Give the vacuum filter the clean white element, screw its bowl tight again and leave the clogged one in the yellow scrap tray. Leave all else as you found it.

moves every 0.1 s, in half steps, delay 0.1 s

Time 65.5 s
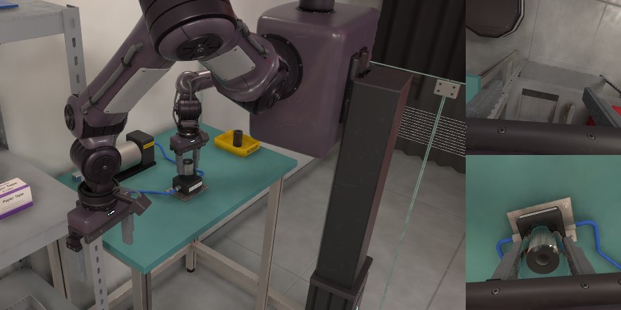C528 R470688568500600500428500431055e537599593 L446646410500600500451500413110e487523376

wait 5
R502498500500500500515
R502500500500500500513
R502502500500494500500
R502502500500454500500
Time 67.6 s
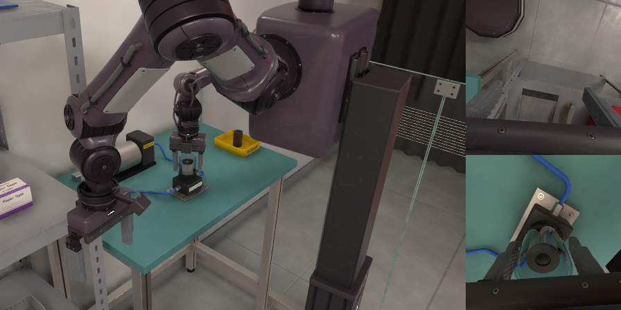C528 R470688568500600500600500506068e530586596 L446646410500600500451500413110e487523376

R504498501500388500500e482472499
R502500500500386500500
R502500500500386500500
R504498501498388500500
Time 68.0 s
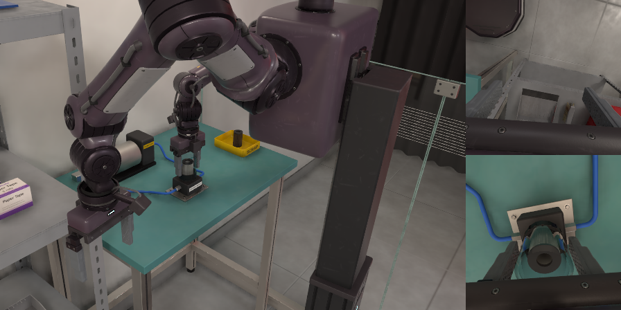C528 R470688568500600501560499580068e527580596 L446646410500600500451500413110e487523376

R504498501498388500500e479470494
R502498500500386502500
R502498500500388502500
R504500501500388500500e487486493
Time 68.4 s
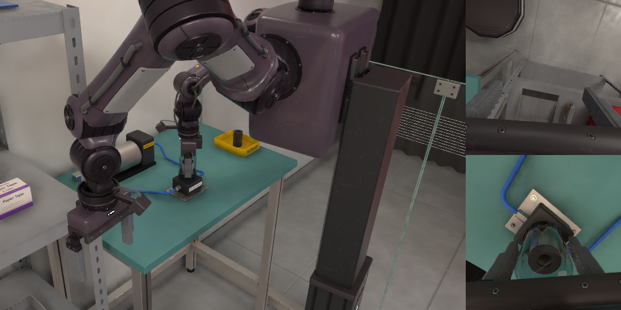C528 R470688568500600500477500597068e523574595 L446646410500600500451500413110e487523376

R504498501500394500478
R504498503500436500500
R502498502500486500500
R502500500500544500500
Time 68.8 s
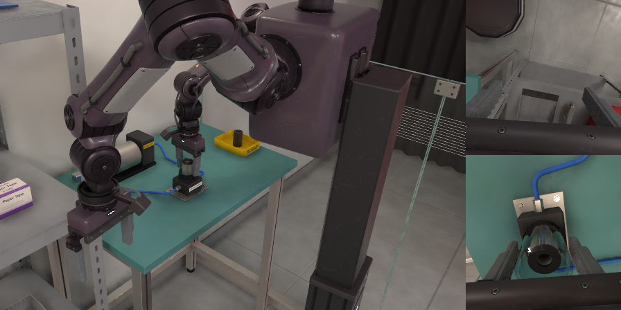C528 R471688568500600500426500567068e521570594 L446646410500600500451500413110e487523376

R502500500500592500500
R504500501500612500500
R504500501500614500500
R504500501500614500500
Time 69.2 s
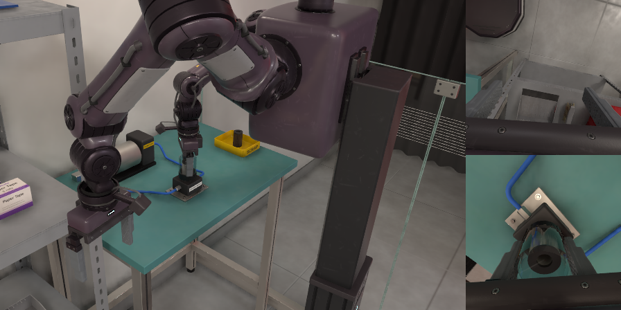C528 R470688568500600500484500599056e524575595 L446646410500600500451500413110e487523376

R504500501500614500500
R504500501500612500500
R504500501500612500500
R504500501500612500500
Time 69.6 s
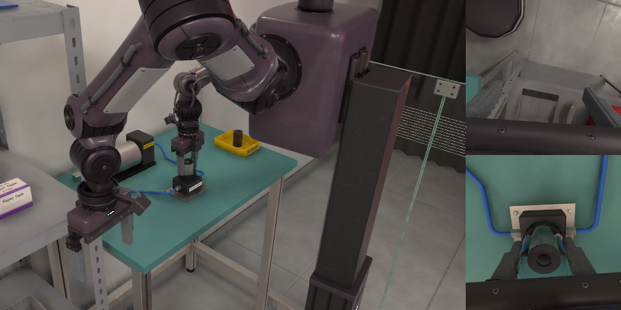C528 R470688568500600500566500575056e528582596 L446646410500600500451500413110e487523376

R504500501500614500500e507522495
R502500500500614500500
R502500500500614500500
R502500500500612500500
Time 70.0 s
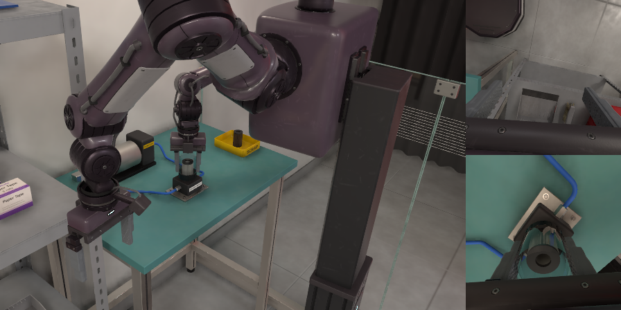C528 R470688568500600500600500498056e531587596 L446646410500600500451500413110e487523376

R502500500500612500500
R502500500500614500500e505518495
R502500500500614500500
R502500500500612500500
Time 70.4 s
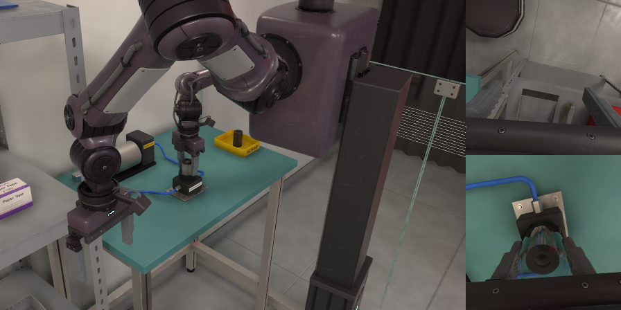C528 R470688568500600500563500422056e534592595 L446646410500600500451500413110e487523376

R502500500500612500500
R502500500500614500500
R502500500500614500500e502514492
R502500500500614500500e494500497
